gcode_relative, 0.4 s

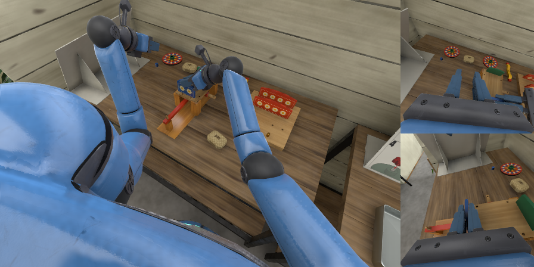R 551 396 162, 0 82 -57, 100 0 0, 11. L 544 531 274, 81 14 -58, 17 -98 0, 28. Base. Head 32 55. Camera 92 38 633, 49 30 -82, 53 -85 0

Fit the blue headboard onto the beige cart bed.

T1 G91 G1 X-0.2 Y-0.1 Z-8.1 A0.0 B0.0 C0.0 S0.0
